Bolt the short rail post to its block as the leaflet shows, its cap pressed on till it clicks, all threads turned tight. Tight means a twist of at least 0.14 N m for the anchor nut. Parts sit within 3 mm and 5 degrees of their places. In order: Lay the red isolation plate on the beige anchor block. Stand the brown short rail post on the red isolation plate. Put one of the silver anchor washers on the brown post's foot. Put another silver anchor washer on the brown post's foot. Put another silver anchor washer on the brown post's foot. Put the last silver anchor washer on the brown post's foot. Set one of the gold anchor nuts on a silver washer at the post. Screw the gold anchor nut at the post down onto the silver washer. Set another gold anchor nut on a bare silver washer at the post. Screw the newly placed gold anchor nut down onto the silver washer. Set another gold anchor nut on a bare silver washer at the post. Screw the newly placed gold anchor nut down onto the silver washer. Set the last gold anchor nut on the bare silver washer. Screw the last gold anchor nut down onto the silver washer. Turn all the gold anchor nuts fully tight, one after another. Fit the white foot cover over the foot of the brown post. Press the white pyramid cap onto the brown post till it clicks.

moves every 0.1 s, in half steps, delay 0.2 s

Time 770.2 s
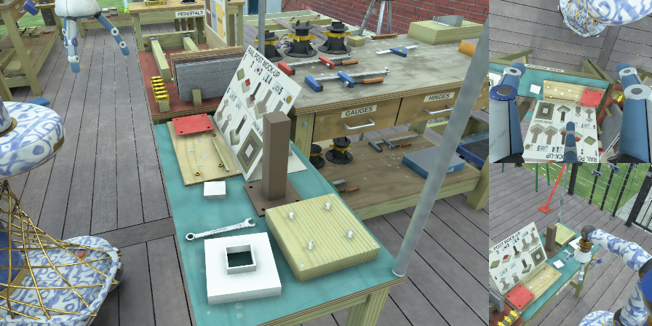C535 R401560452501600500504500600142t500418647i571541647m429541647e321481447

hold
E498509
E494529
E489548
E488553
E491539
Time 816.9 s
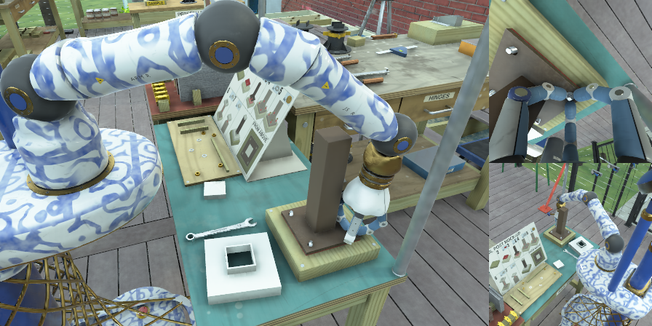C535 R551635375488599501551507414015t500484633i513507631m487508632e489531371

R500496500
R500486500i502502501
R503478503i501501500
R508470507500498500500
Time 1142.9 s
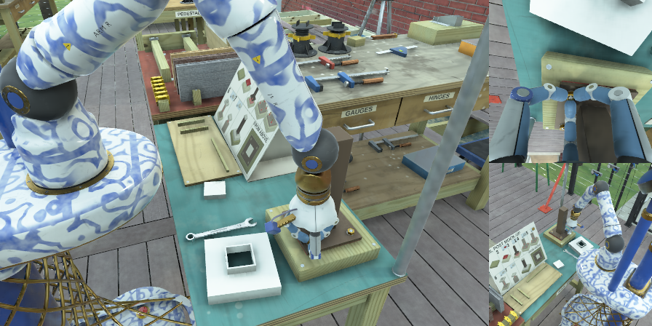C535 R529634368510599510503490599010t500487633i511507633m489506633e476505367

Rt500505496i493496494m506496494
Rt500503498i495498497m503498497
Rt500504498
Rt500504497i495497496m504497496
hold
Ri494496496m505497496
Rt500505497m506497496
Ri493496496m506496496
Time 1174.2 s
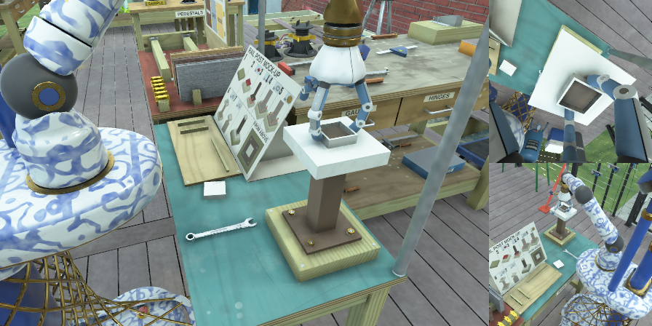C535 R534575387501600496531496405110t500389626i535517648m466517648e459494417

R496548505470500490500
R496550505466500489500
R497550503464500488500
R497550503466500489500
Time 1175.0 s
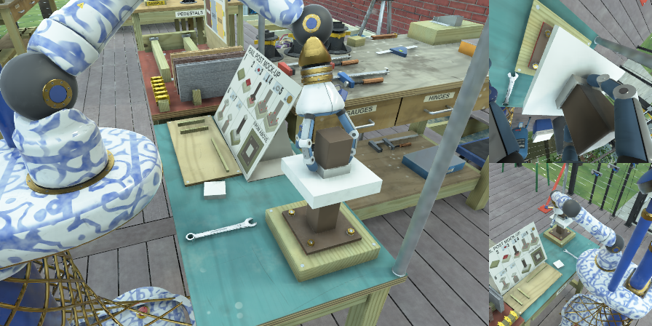C535 R534596387514588456527453416110t500389626i536517648m466517648e453512442

R498562499
R498564499
R498562499
R498560499
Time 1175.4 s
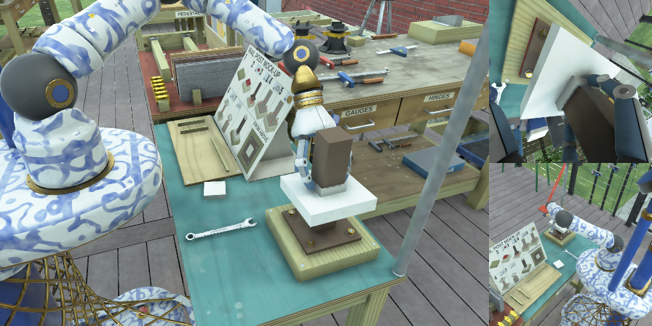C535 R534608388517584448526445420110t500389626i536517648m466517648e454521447

R498556499
R498552499
R498544499
R498534499
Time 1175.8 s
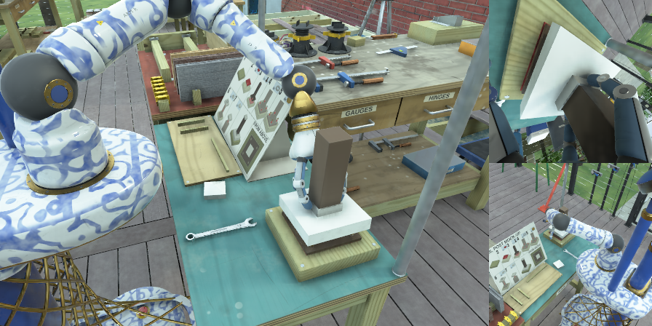C535 R534621388517584448526445420110t500389626i536517648m467517648e458528447

R498522499
R500512500
hold
hold
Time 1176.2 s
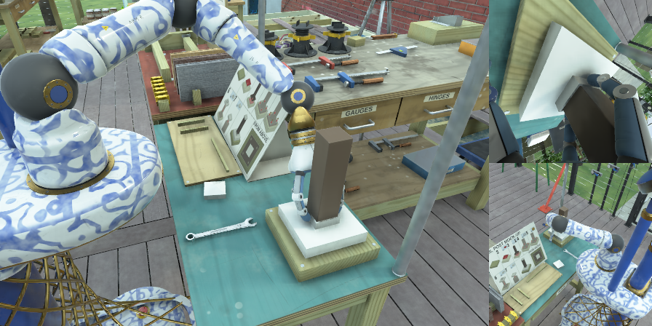C535 R534628388517584448526445420110t500389626i536517648m467517648e460532447

Ri510506500m490506500
Ri512507501m488507501
Ri513507501m488507501
Ri510507499m489507500
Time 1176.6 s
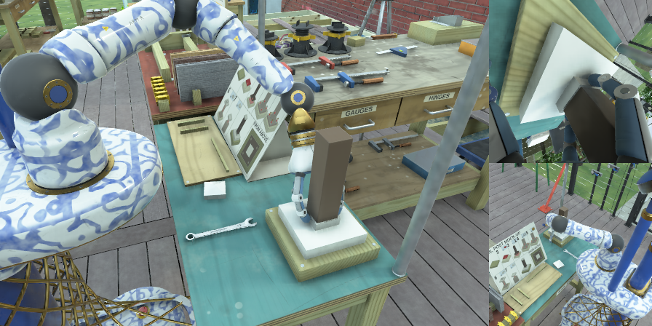C535 R534629388517584448526446420116t500389626i540520649m463519648e460533447

Ri505505498m492506499
Ri502504498m496504498
Ri500502499
Ri499501499
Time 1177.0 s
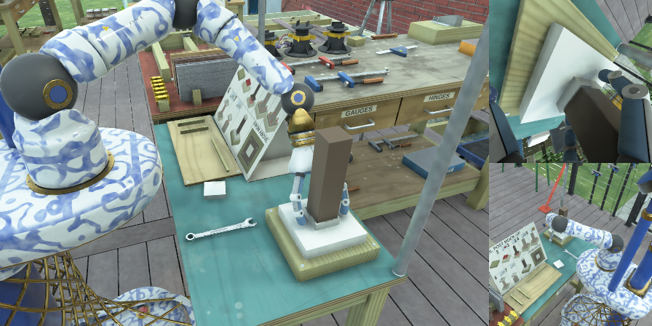C535 R534629388517584448526446420135t500389626i551528648m450528648e460533447

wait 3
R499494504t500534520i496498500m504498500
R497486508t500541520
R494480511i496498500m504498500
R494472511t500513507i499499500m501500500
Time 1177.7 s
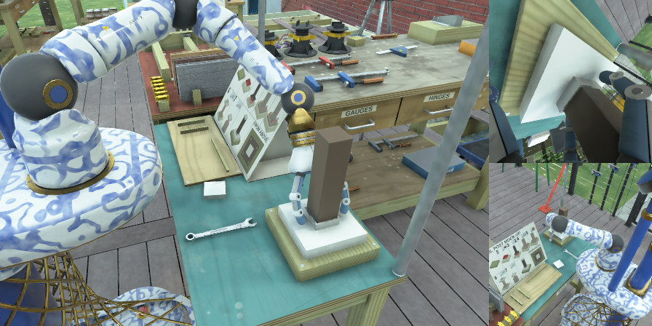C535 R534629388517584448526446420129t500396633i549528647m451528647e460532447

R496462513t500513507i493496500m507496500
R492454523t500512505i490494499m510494499
R482450536501494504500t500512502i490494499m511494499
R467452544503486509500t500512500i492496499m508495499
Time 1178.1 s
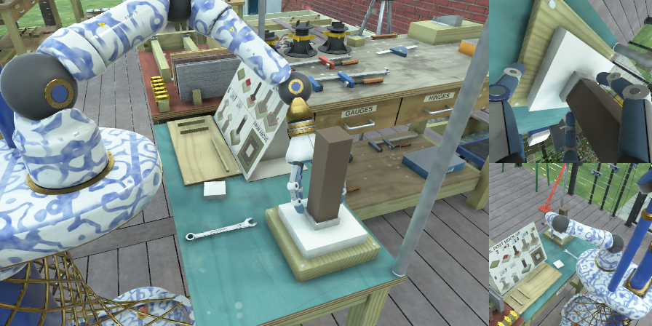C535 R533623391517584449526446420106t500421647i545526647m455526647e456529449

R443476546508470521500t500505498i506504500m494504500
R419504549513454532500t500506498m491505501e463426484
R406520547518444535500t500509499e470422471
R402522548520440536500t500510499e478420459
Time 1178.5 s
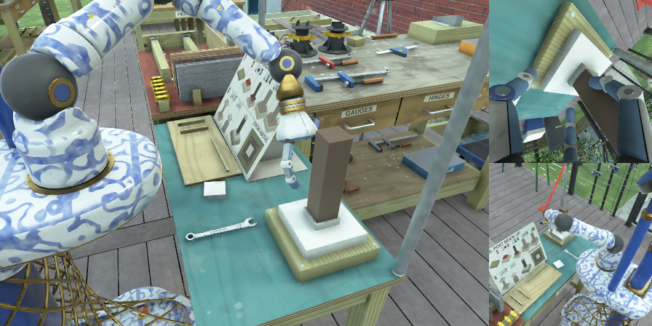C535 R525615400516587453539451422083t500435648i536521646m464521646e448518449

R403522546519440532500t500508500e486424447
R401522545520438530500t500502500i499499501m502499500e492428441
R401520545521438526500t500515499i481489497m519489496e500438437
R403520544523438525500t500502500i501500500m499500500e507446433
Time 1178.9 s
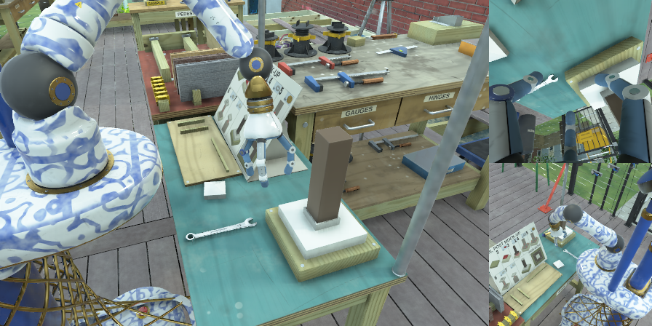C535 R503620412510596472581476447087t500446647i543525646m456525647e442498439

R405522544525438521500t500499500m495503500e516456432
R410522542524440516500t500495500
R425522534519452513500
R448522525514466509500
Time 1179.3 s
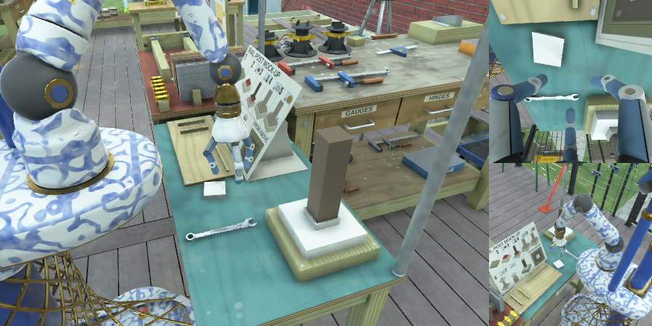C535 R485624421504599489598494482079t500450647i540523646m460523647e443491429

R472524514509482505500
R490524505
R498516499
R500506500502500501500
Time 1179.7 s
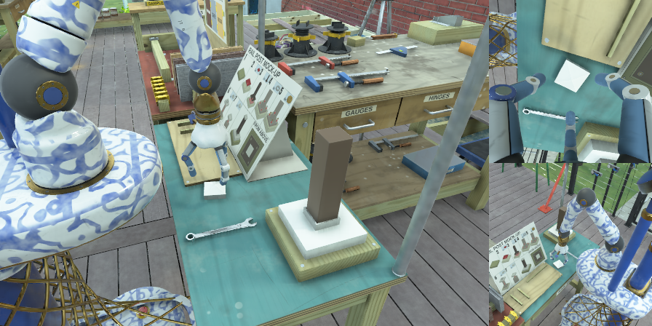C535 R473629427500600499600500508086t500449646i544525646m456525646e448489422

hold
hold
hold
R504516501
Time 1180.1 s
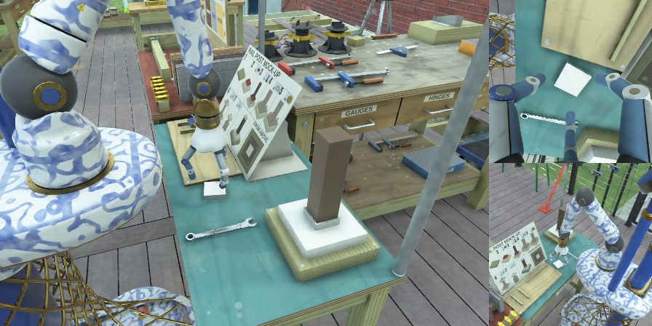C535 R472631427500600500600500509086t500449646i544525646m456525646e451490421

R506534502
R506546502
R502548501
R500538500
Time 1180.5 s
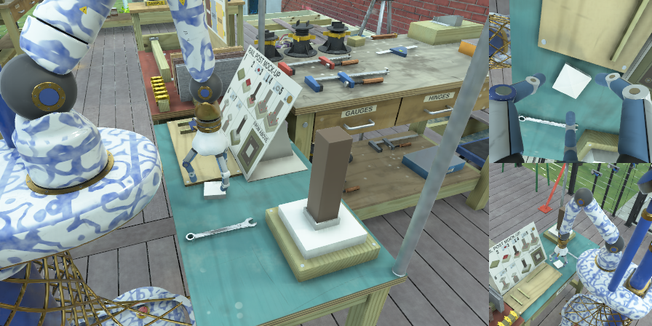C535 R473635427500600500600500508086t500449646i544525646m456525646e454493422

R500524500
R500512500
hold
hold
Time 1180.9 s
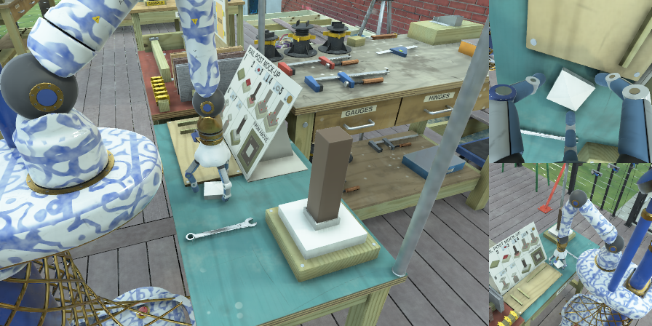C535 R474643427500600500600500508086t500449646i544525646m456525646e462500422

hold
Rt500506500i495497500m505497500
Rt500511500i490494500m510494500
Rt500512500i489494500m510494500
Rt500512500i490494500m510494500
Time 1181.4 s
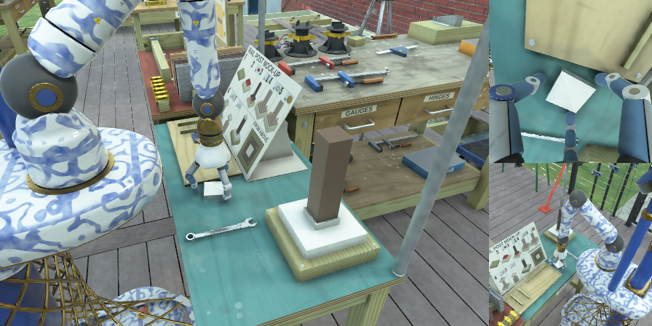C535 R474644427500600500600500508080t500452646i542524646m459524646e462500422

Rt500502500i497498500m503498500
Rt500512496i482490494m518490494
Rt500525490i466481484m535481484
Rt500534485i457477474m543477474
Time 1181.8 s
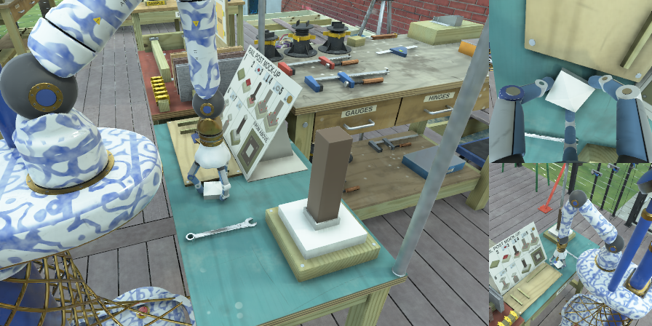C535 R474644427500600500600500508063t500462647i535519647m465519647e462500422

Rt500532486
Rt500530486m542478475
Ri458478476
hold
Rt500529487i457478475
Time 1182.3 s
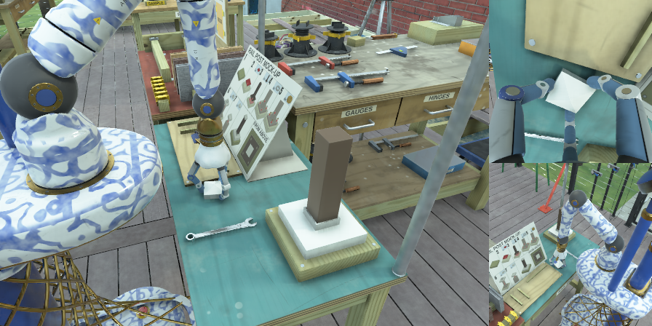C535 R474644427500600500600500508058t500465645i534518646m467518646e462500422

R500492500
R500478500
R508458494
R524438485500498500500
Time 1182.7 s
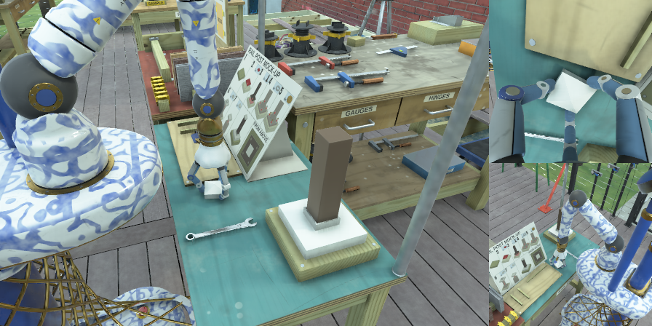C535 R474643427500600500600500508057t500466644i534518646m467518646e462500422

R542422476500496500500t500528488i457479475m543479475
R554414470498492499500
R562412466498492499500
R564410466498492499500
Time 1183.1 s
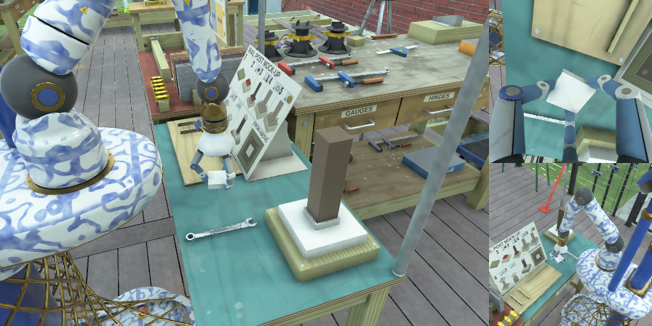C535 R478631424500600501600500510057t500467644i534518646m467518646e454491419

R564410464498492499500
R563408464498492499500i456480475
R563410464500492500500
R564412464500492500500
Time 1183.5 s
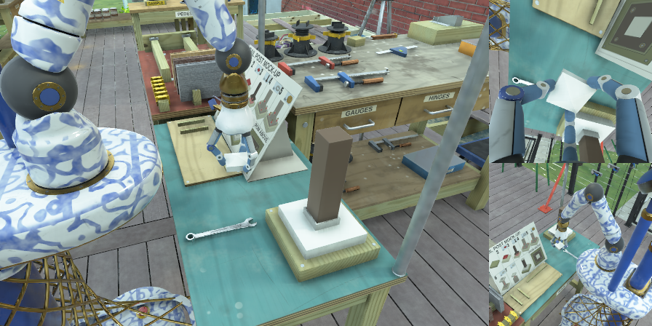C535 R493609416501600500599499516057t500467644i534518646m467518646e443480409

R564412464497492501500
R564410464498492499500i456480475m544480475
R566412461498490499500
R568414459500492500500
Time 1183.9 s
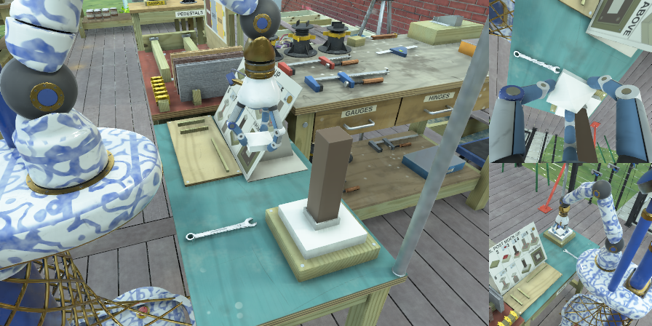C535 R504593409500600500598500521057t500467644i533518646m466518646e441478404

R572420454500492500500
R575430445500494500500
R576446437500494500500
R576462428t500526489i456480474m544480474
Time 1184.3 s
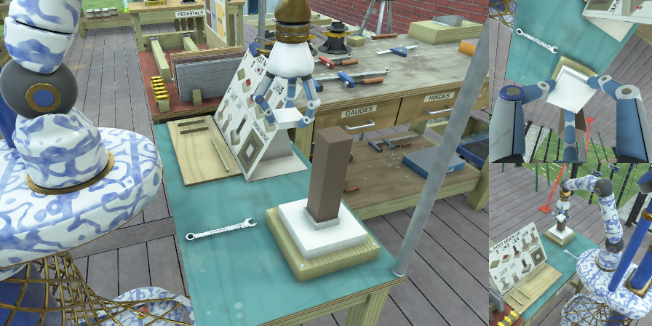C535 R520572399501600500596499528057t500467644i533518646m467518646e445479399

R566484435500496500500e558532492
R547506452
R527520475
R510524489
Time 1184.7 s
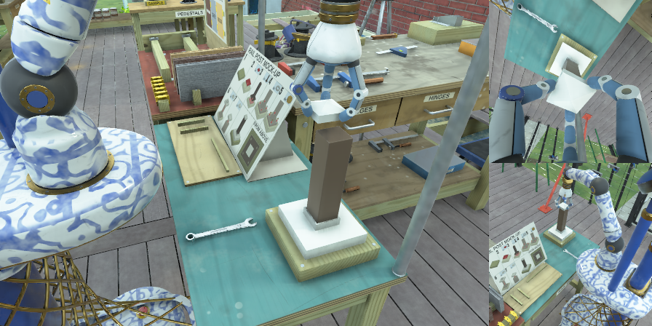C535 R533566386500600500595500530057t500467644i533518646m467518646e454483397

R501520496
R500508500500500500500
hold
hold
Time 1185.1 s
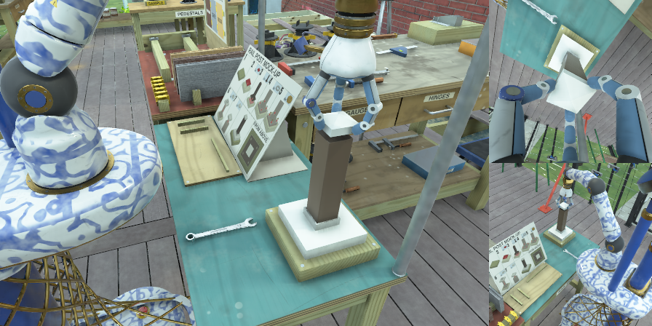C535 R536570383500600500595500531057t500467644i533518646m467518646e459486397

Rt500525490i455481474m545481474
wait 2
R498502499
R496506499501500498500
R496510501
R496510501501500498500
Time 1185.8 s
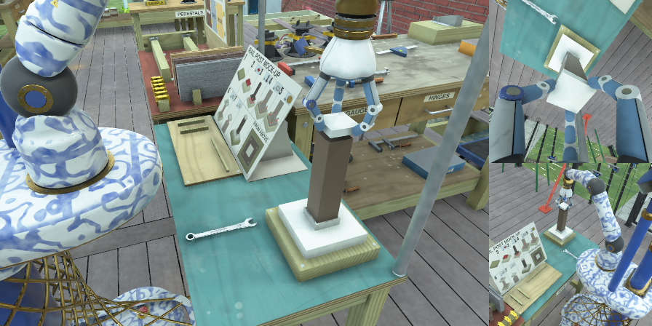C535 R536570383500600500595500531057t500467644i533518646m467518646e459486397

R498510499i454481473m546481473
R498508499
R500510500
R500512500
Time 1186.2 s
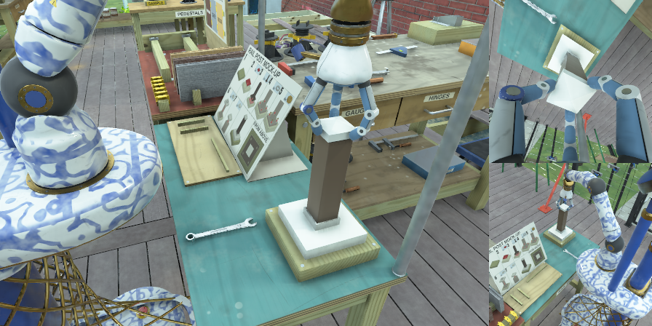C535 R535573383501600500595499531057t500467644i533518646m467518646e458486397

R500512500
R500510500t500524491
hold
hold
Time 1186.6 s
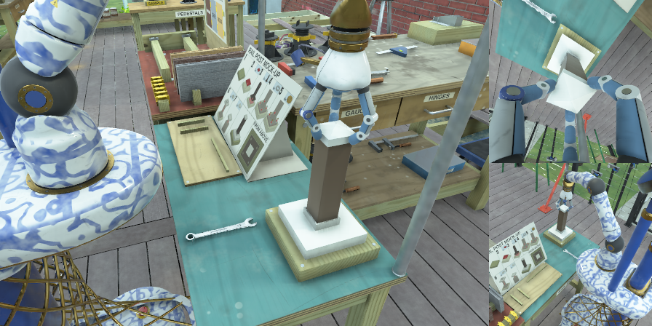C535 R535575383501600500595499531057t500467644i533518646m467518646e459486397

hold
hold
R498502499
R498506499t500523491i453481472m546481472
R498510499
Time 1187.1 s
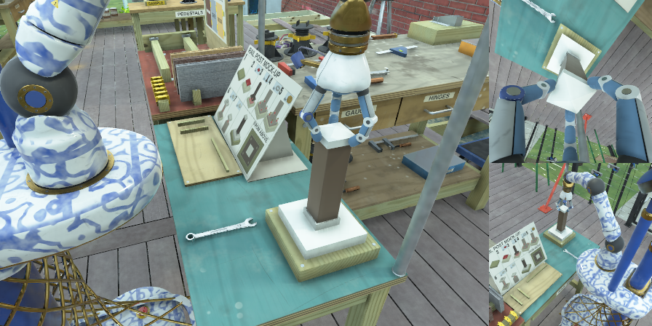C535 R535576383501600500595499531057t500467645i533518646m467518646e459486397

R500514500
R500518500i454482473m546482473
R500524500i455482474m545483475
R500528500t500528487i459477476m541477476
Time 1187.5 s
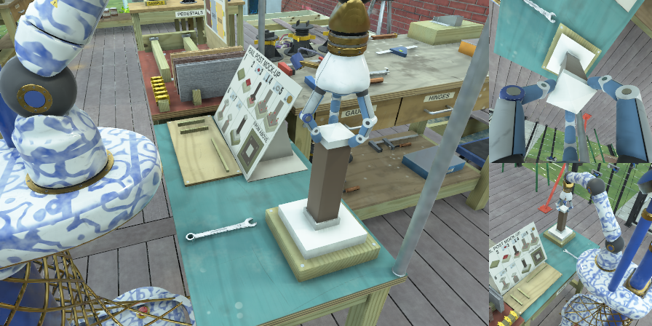C535 R535576383502600500595498531057t500467645i533519645m467518645e459486397

R498530499499500502500
R502532501
R504532501t500524490i459481478m541481478
R504532501
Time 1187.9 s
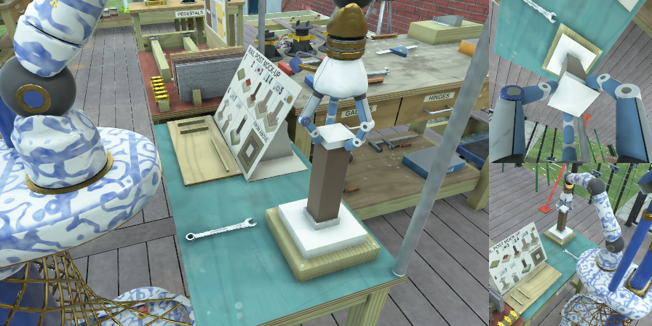C535 R535578382502600500595498531052t500471642i534515644m467514644e459487397

hold
R504502501
R506502502
hold
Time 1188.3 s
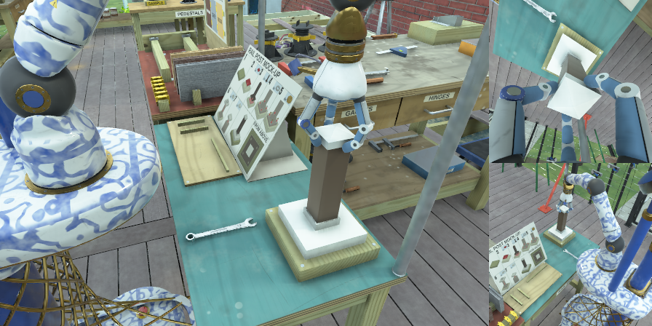C535 R535579382502600500595499531050t500471642i533512644m466511644e460487397

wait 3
R506504502
R506502502
hold
hold
R502500501500500500500
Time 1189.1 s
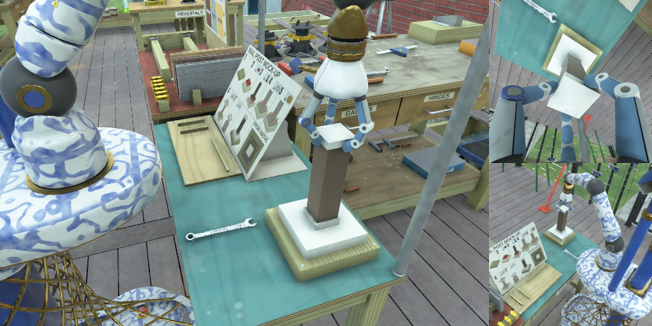C535 R535578383501600500595499531051t500470643i533511644m466511644e460487397

hold
hold
hold
R500500500
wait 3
